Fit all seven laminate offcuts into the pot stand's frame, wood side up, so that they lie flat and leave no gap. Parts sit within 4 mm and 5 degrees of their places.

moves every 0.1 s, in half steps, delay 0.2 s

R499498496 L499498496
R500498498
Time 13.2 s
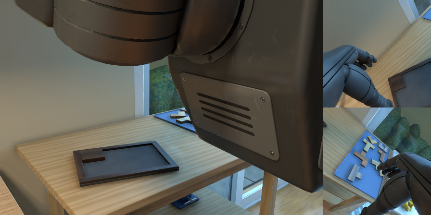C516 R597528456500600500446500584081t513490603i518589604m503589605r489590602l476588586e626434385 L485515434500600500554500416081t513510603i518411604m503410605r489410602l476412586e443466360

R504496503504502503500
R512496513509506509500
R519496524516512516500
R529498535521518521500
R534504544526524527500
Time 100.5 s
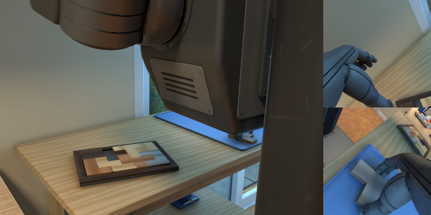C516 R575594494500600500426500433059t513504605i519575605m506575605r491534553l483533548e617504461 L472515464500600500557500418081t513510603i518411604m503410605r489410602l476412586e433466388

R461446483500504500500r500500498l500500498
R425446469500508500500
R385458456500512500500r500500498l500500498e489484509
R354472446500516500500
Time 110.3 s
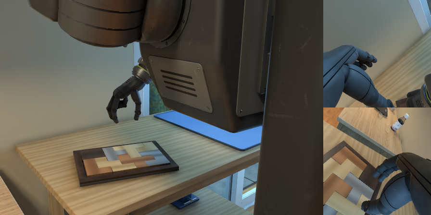C516 R478566454500600500406500466045t513510605i520568606m505568605r492534555l482532550e562484475 L472515464500600500557500418081t513510603i518411604m503410605r489410602l476412586e433465388

R501498496
hold
hold
hold
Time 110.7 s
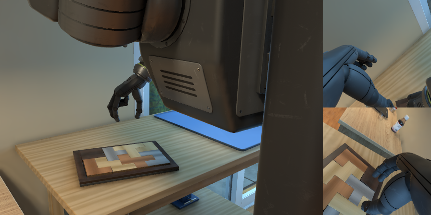C516 R479565453500600500406500466045t513510605i520568606m505568605r492534555l482532550e563483475 L472515464500600500557500418081t513510603i518411604m503410605r489410602l476412586e433465388

hold
hold
hold
hold
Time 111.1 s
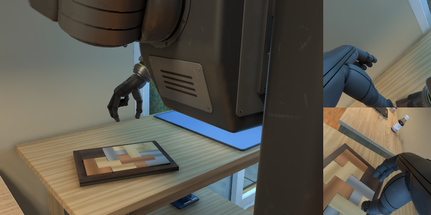C516 R479565453500600500406500466045t513510605i520568606m505568605r492534555l482532550e563483475 L472515464500600500557500418081t513510603i518411604m503410605r489410602l476412586e433465388

hold
hold
hold
hold
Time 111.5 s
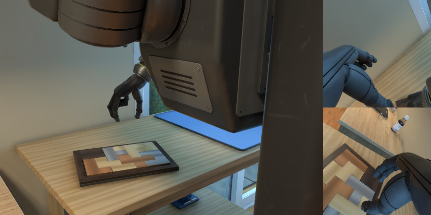C516 R479565453500600500406500466045t513510605i520568606m505568605r492534555l482532550e563483475 L472515464500600500557500418081t513510603i518411604m503410605r489410602l476412586e433465388

done
